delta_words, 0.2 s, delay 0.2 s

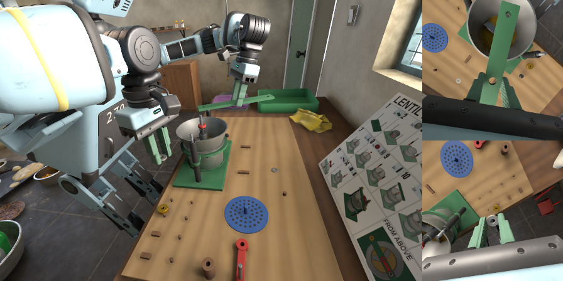R -131 233 337, 0 100 0, -52 0 -86, 22. L 66 224 608, -25 97 -6, -24 0 97, 32. Base. Camera 1265, -5 52 85, 100 9 0

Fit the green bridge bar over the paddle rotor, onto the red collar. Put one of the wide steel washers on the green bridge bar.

R right 0 close 22 L left 12 up 15 near 2 cw 17 close 32 B500500500
